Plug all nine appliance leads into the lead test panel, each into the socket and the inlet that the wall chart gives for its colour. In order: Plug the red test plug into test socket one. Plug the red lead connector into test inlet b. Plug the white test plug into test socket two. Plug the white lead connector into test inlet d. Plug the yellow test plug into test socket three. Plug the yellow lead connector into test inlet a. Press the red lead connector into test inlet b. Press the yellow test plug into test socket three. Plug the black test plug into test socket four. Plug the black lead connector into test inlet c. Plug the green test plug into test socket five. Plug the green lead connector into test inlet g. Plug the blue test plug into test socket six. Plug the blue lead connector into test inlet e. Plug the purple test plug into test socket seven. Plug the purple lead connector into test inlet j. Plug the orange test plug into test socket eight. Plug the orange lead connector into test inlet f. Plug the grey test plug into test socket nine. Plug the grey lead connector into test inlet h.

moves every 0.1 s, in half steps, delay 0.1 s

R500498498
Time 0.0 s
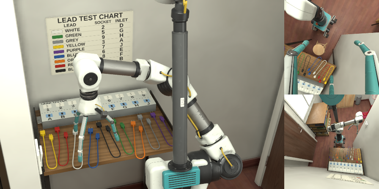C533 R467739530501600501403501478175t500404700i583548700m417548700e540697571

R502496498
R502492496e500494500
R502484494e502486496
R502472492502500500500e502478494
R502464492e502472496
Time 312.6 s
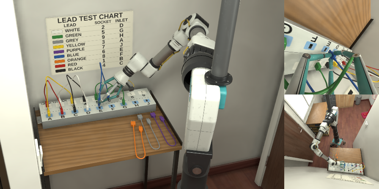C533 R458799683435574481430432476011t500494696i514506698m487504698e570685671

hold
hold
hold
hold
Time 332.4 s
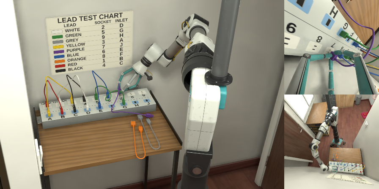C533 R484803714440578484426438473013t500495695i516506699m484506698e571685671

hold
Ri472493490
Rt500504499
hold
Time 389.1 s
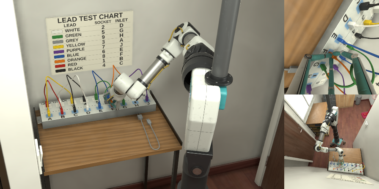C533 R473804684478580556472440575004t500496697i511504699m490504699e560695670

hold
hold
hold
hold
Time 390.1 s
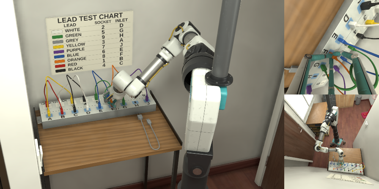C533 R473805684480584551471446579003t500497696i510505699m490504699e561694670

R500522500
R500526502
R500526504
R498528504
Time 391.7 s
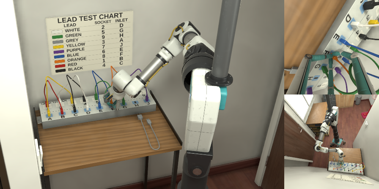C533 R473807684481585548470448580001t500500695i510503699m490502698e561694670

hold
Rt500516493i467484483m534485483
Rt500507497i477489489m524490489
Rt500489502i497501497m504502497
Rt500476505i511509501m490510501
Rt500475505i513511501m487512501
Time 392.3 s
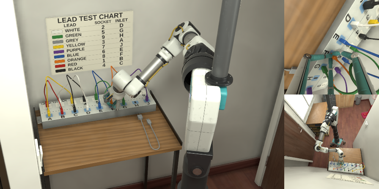C533 R473807685481585548471448580007t500493696i511503698m489502697e561694670

Ri513511502m487512502
Rt500485503i505503501m495504501
R504504492t500484503i500500501m500500501
Rt500483503i498499500m501498500
R506504488t500482504m501499500
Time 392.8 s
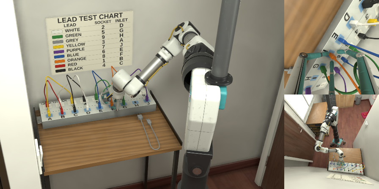C533 R473807686480585549471447580035t500483697i524514700m477514700e561694670

R508502486t500481504
R509496478t500480504
R513490468t500480504
R517490452t500481503
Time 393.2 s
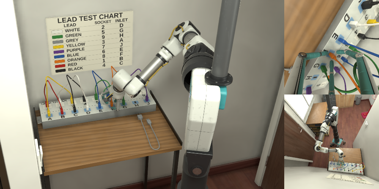C533 R473806685480585549471447580036t500478698i522513700m478513700e561694670

R522490433500498498500t500483503
R534486409504486494500t500491501
R548474393510472488500t500510499
R554472395517452478500t500514498e508492502
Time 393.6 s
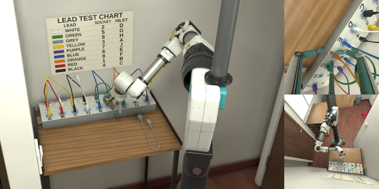C533 R476804675480585548468448579049t500459702i522513700m478513700e562693670

R554476413525436469500t500511498
R549484437529426461500
R547490457531422457500
R547494471533422457500
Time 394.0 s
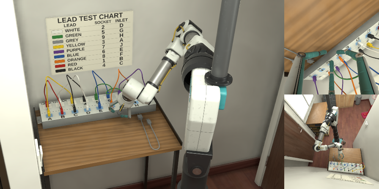C533 R485800661477582552438446557039t500474699i522513700m478513700e563693670

R546496481535422457500
R544496489535422457500
R544496493537422455500
R544496497537424455500
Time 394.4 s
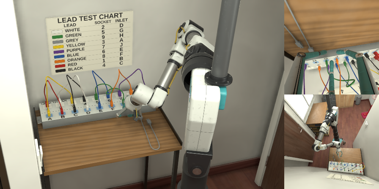C533 R492800658472578556410458513039t500474699i522513700m478513700e565692670

R546496499537426453500
R544496501539428451500
R542496503541428451500
R538498507541430449500
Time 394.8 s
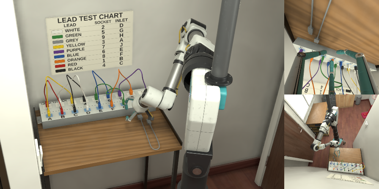C533 R499799658467574559407485466039t500474699i522513700m478513700e569690671

R536502511543430449500
R532506513545432449500
R532510513545432449500
R530512513547434449500
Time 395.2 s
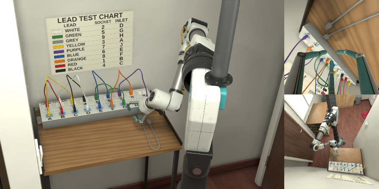C533 R504799661463569562429522433039t500474699i522513700m478513700e571689671

R532512513547434449500
R530514515547434449500
R528516519547436447500
R527526527549436447500
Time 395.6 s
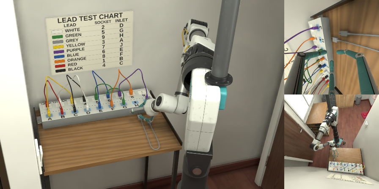C533 R509801664457563565469557424039t500474699i522513700m478513700e571690670

R525534535549440447500
R519546548543446453500
R509552556535456461500
R499550554525470473500
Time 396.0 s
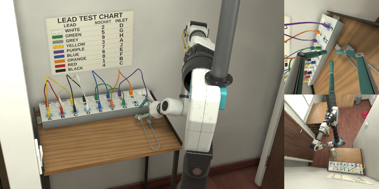C533 R512806669452558566514579440039t500474699i522513700m478513700e572692670

R493540544518482484500e484516498
R495524526
hold
R500502502500500498500
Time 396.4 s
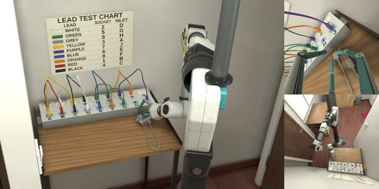C533 R511813678450556566532583454039t500474699i522513700m478513700e570695670

hold
hold
hold
R498510500t500499500i501500500m499500500
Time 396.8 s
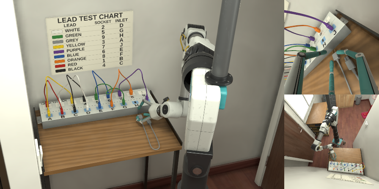C533 R511814678450557566532582454039t500474699i522513700m478513700e569695670

R494522504
R494526504
R496520504
R500510502
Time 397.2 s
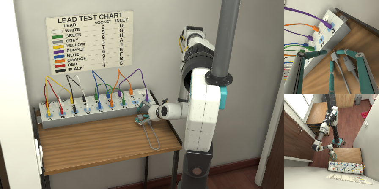C533 R510817679450557566532582454041t500473699i523513700m477513700e568697669

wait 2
Ri501501500m500501500
hold
Rm500502500
Rt500505500i495498500m506498500
Rt500511500i490495500m510495500
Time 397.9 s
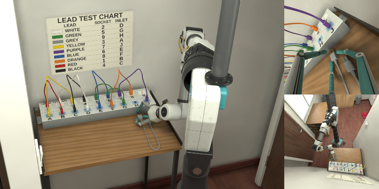C533 R510818679450557566532582453040t500473699i523512699m477512700e568698669

R500498498t500512500i490495500m510495500
Rt500501499i497499499m503498498
Rt500502497i490496495m510495495
Rt500509496i482491492m519491492
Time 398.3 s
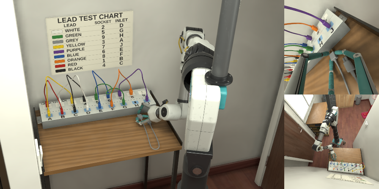C533 R510818679450557566532582453026t500483699i518509700m482509699e568698669

Rt500513495i478489491m523489491
hold
Rt500505498i478493492
Ri477493492
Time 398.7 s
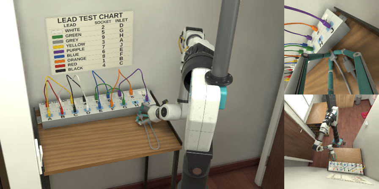C533 R510818679450557566532582453016t500491695i517504698m484504698e568698669

Rm522493492
Rt500504499
Ri477494492
R502496496
R502488496
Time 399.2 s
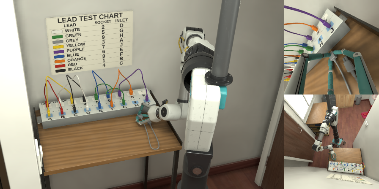C533 R510818679450557566532582453016t500491695i517504698m484504698e568698669

R502476494
R504456488498502504500m523494492
R509432476494506508500
R517414466488514516500
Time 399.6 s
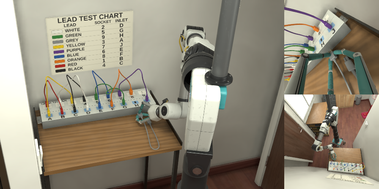C533 R510815679450557566532582453016t500491695i517504698m484504698e569696670

R523408459483524526500i477495492
R527410457477530535500
R529412457471534539500
R527414463465532539500t500503499
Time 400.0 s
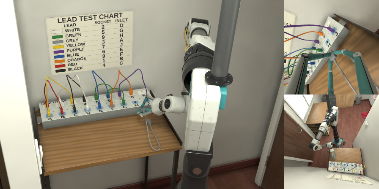C533 R514802673451557566516581443016t500491695i517505698m484504698e574687671

R523412467461532539500i476495492
R519414476459530537500
R520416482457530535500e560390479
R522420489457528533500
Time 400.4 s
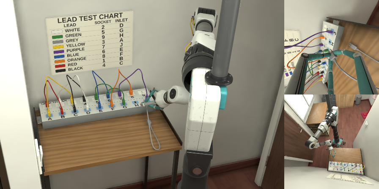C533 R518788668450560563488567426016t500491695i517505698m484504698e580673670

R524422495455528533500i476495491m523495491
R524424503453528533500
R522426511453528531500
R520430520451528527500
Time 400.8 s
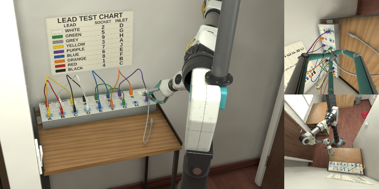C533 R522776667448566555464542416016t500491695i517505698m484505697e591653665

R517434526451528525500i475496491m523495492
R513438534449528523500
R509444544449530523500
R507452554446530521500
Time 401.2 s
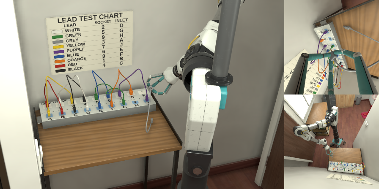C533 R524765670446572544446511416016t500491695i517505698m484505698e606635652

R506464566446530519500
R502474576444528515500
R496484586444528513500
R490496592444526511500
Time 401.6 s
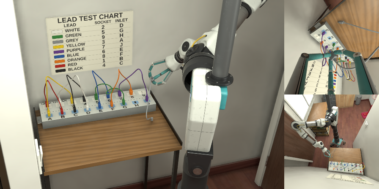C533 R525759680445577531433481428016t500491695i517505698m484505697e622635641

R486510594448524509500
R484526594454522507500
R480538592460520505500i474497491
R478548589466516503500
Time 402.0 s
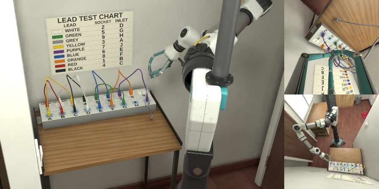C533 R524761694444581514426458448016t500491695i517505698m484505697e624646645

R478552583470514501500
R478558577476510499500t500502500
R478568573480506498500m524496492
R477576565486500498500
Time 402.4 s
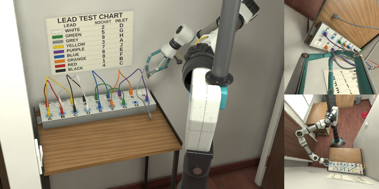C533 R520770708444583503422449464016t500491695i517505698m484504697e615656655

R479580558490498498500
R483582550496496498500
R485586542
R487584534
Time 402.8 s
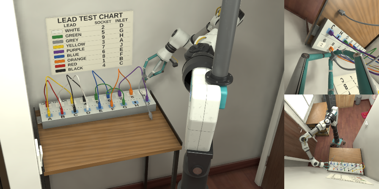C533 R517783718444583496422446467016t500491695i517505698m484505698e603668663

R489574526
R492558518
R494542508i474496490e446524517
R498526500
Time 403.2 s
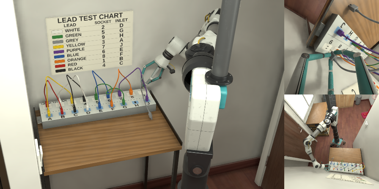C533 R515797724445583496422446467016t500491695i517505698m484505698e593677667

R500514496
hold
Rt500501499m525496491
hold
